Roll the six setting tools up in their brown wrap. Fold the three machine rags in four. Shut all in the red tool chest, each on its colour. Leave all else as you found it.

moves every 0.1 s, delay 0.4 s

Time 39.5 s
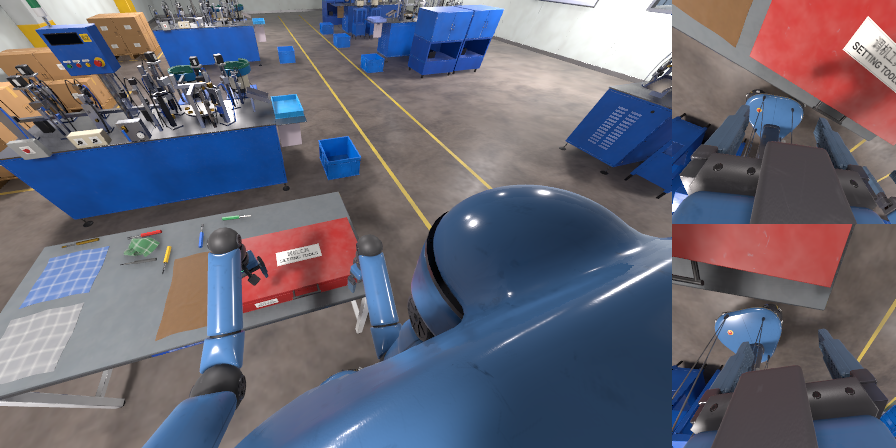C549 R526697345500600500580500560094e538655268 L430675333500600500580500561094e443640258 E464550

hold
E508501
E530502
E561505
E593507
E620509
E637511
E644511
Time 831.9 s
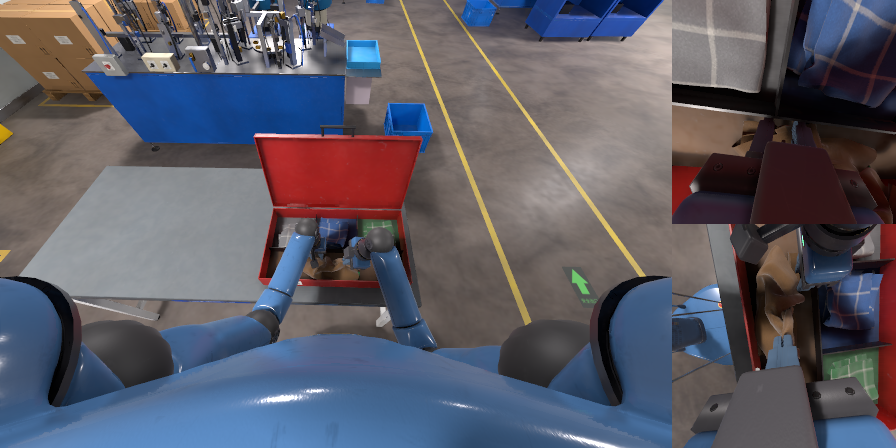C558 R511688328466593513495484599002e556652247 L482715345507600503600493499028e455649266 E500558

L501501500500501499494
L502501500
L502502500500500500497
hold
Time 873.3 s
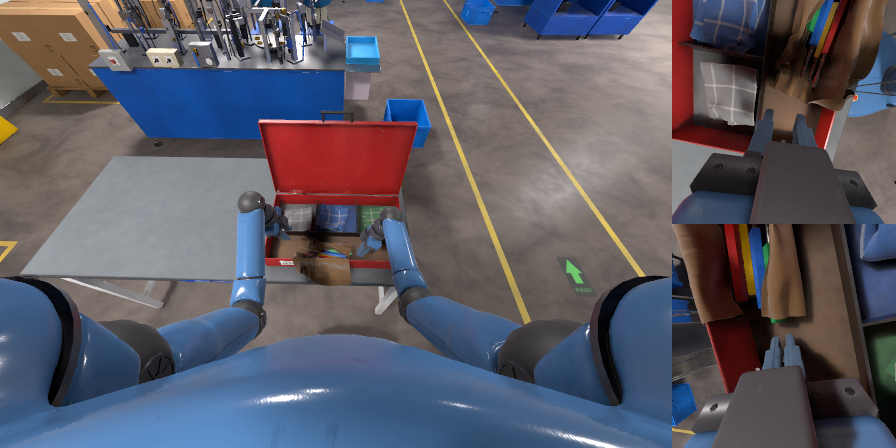C558 R525714347460590480508525597008e554645280 L455688355527596509498510401031e446648272 E500558

R494499501
R495499501
R495499501
R495499500
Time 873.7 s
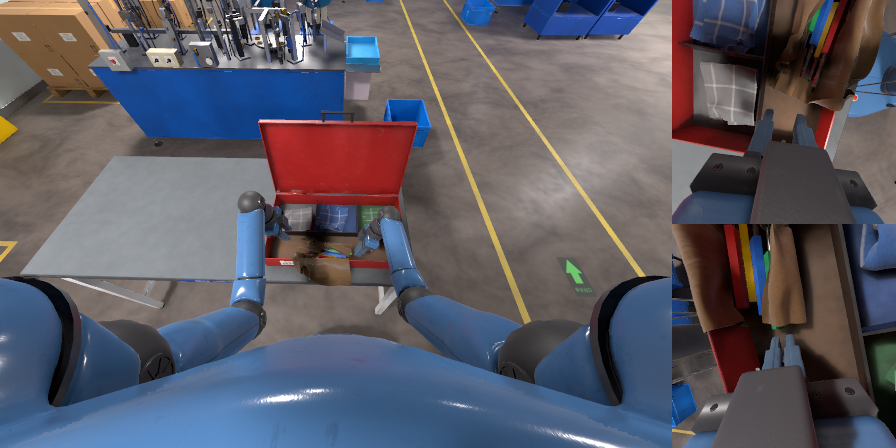C558 R523714347460590481508525597008e553645280 L455688355527596509498510401031e446648272 E500558

R495500500
R494500500
R494499501
R495499501
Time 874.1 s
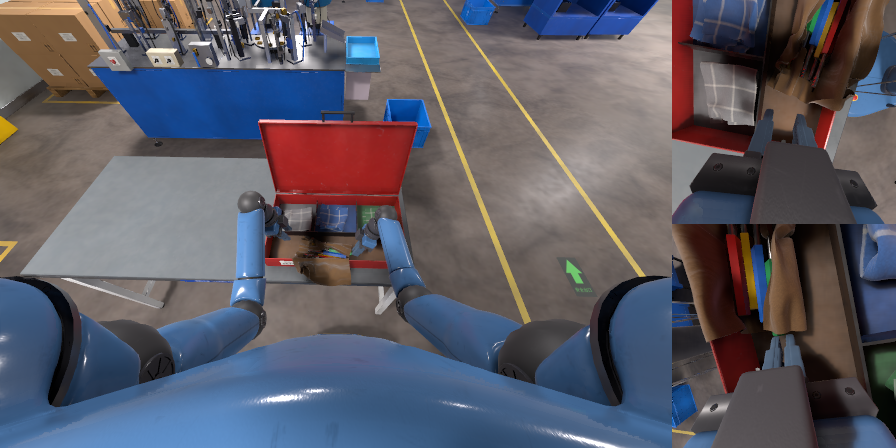C558 R521713348460590481508525597008e552645281 L455688355527596509498510401031e446648272 E500558

R495500500
R495500500
R495499500
R495499500
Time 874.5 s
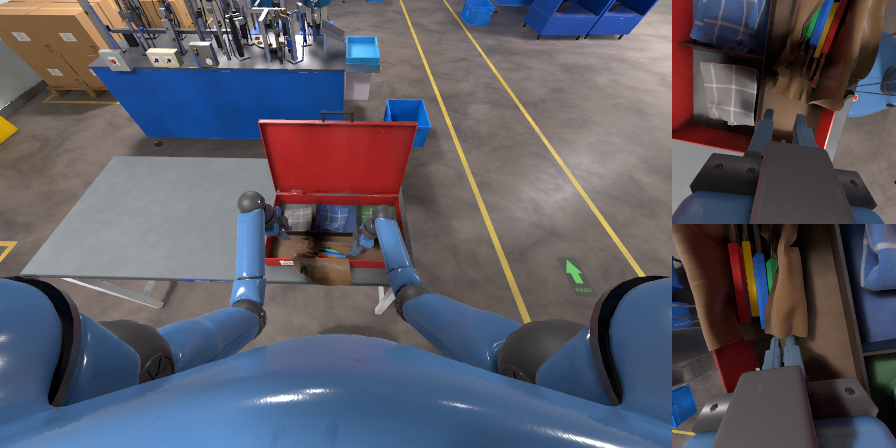C558 R518713348460590481508525597008e551645282 L455688355527596509498510401031e446648272 E500558

R496499501501500500497
R497500501
R498500500
hold
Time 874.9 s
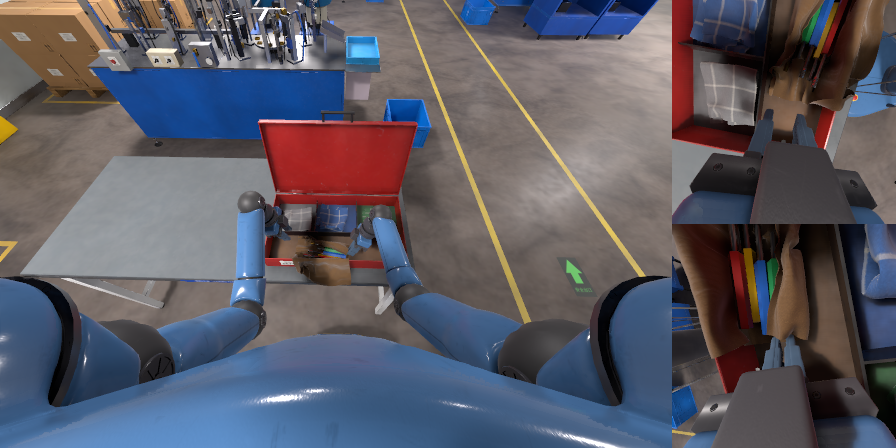C558 R516713348460590481508525597008e551644282 L455688355527596509498510401031e446648272 E500558

R499500499499500500507
hold
hold
hold
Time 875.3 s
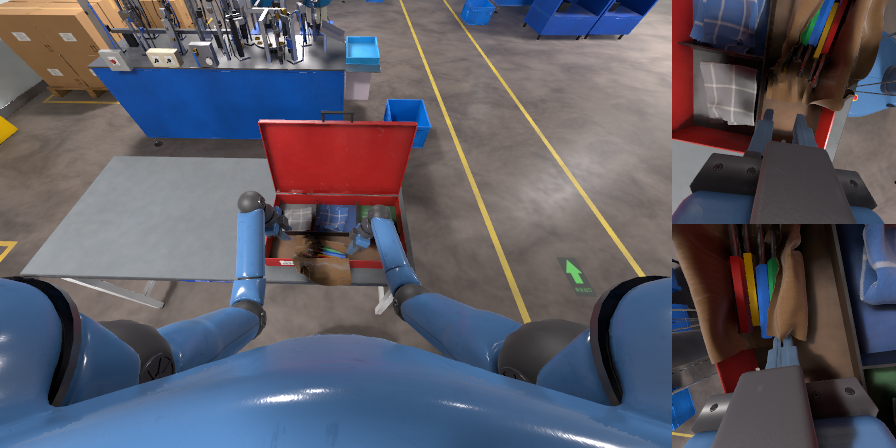C558 R515713348460590481508524597000e550644282 L455688355527596509498510401031e446648272 E500558

hold
hold
hold
hold
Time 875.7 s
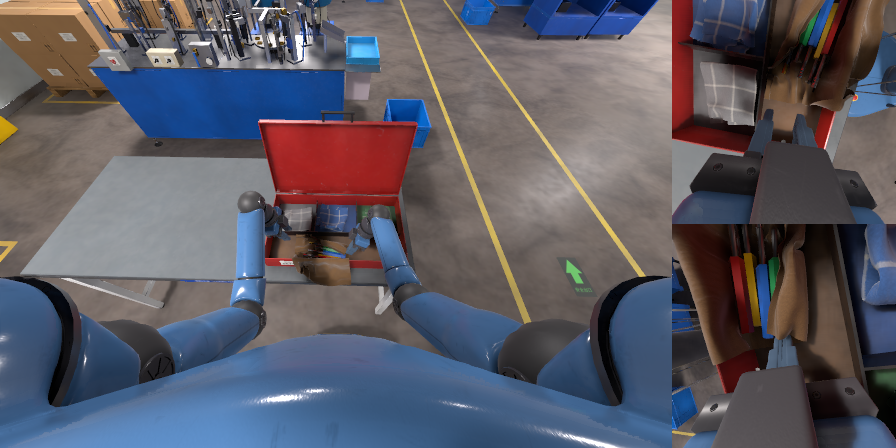C558 R515713348460590481509525597006e550644282 L455688355527596509498510401031e446648272 E500558

hold
hold
hold
hold
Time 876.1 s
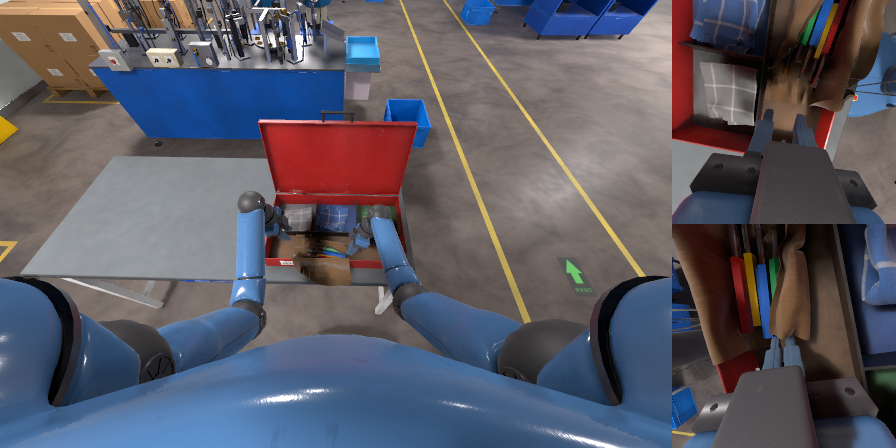C558 R515713348460590481508525597008e550644282 L455688355527596509498510401031e446648272 E500558

hold
hold
hold
R501499500501500500505
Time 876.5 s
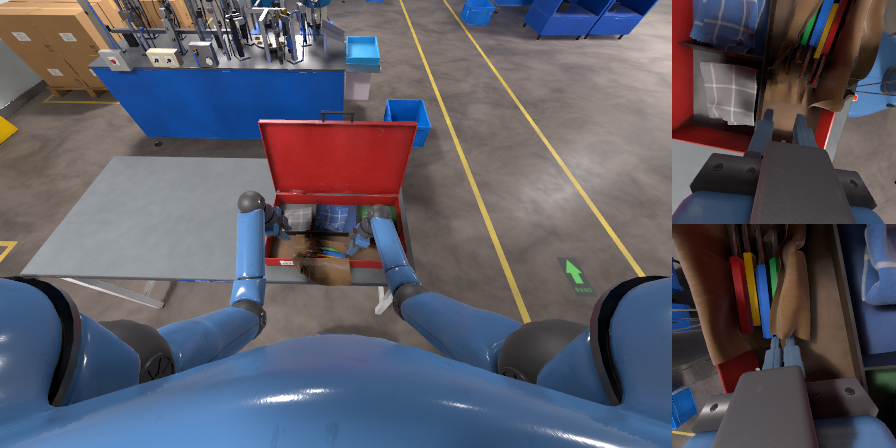C558 R515713348460590481508525597008e550644282 L455688355527596509498510401031e446648272 E500558

R504496500502499498500 L502501502
R507492501504499496507 L505502503
R506488501506500495500 L508503504501500500500
R504485501506500494507 L510504504502501501500
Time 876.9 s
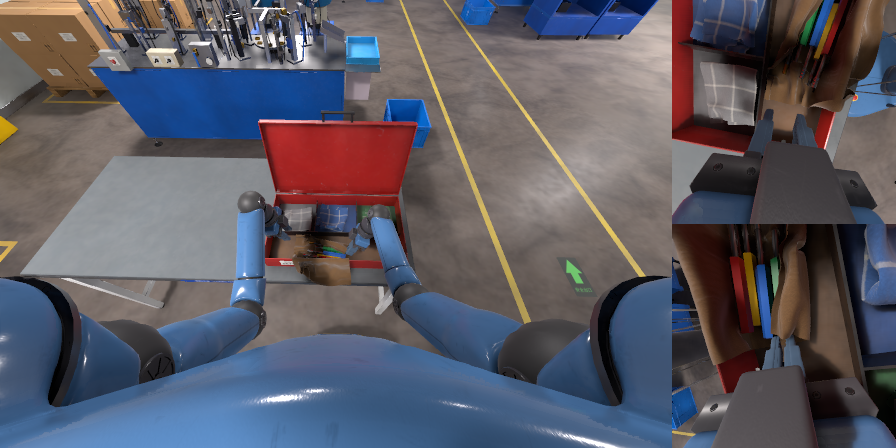C558 R515713348460590481508524597008e550644282 L455688355527596509498510401031e446648272 E500558

R500483501506501493500 L511505504503503502500
R497482502506502493508 L512507504503504503500
R494483501505503494500 L511508503503504504500
R492485501505503494505 L511507503503504504500
